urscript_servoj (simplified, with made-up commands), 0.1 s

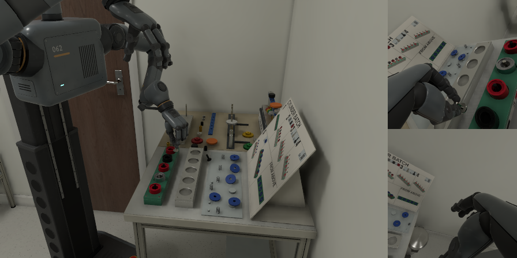R joints 83 65 -40 114 -103 102 -118, 468 -84 489, 0 0 -100, 100 0 0, 96, tips 17 -13 122, 29 106 123, 6 107 125, -18 107 121. L joints 3 80 -59 139 -8 -47 79, 385 186 99, 7 -3 -100, -97 25 -8, 0, tips 16 -37 124, 24 -56 126, 6 -44 70, -13 -40 63. Torso joints 790. Base. Camera 907 -680 645, -41 80 -43, 89 46 0
right: servoj([1.4522, 1.1385, -0.6941, 1.9898, -1.7962, 1.7791, -2.0623])
right: rq_move(0)
right: set_thumb([0.017, -0.013, 0.122])
right: set_index([0.029, 0.106, 0.123])
right: set_middle([0.006, 0.107, 0.125])
right: set_ring([-0.018, 0.107, 0.121])
left: servoj([0.0554, 1.4044, -1.0252, 2.4193, -0.1343, -0.8236, 1.3874])
left: rq_move(255)
left: set_thumb([0.016, -0.037, 0.124])
left: set_index([0.024, -0.056, 0.126])
left: set_middle([0.006, -0.044, 0.070])
left: set_ring([-0.013, -0.040, 0.063])
set_torso([0.790])
set_base([0.000, 0.000, 0.0000])

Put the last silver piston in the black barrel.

right: servoj([1.4518, 1.1378, -0.6951, 1.9894, -1.7978, 1.7784, -2.0625])
left: servoj([0.0343, 1.3808, -1.0617, 2.4364, -0.1964, -0.8576, 1.4033])
left: set_thumb([0.018, -0.042, 0.123])
left: set_index([0.024, -0.051, 0.124])
set_base([0.000, 0.000, -0.0002])
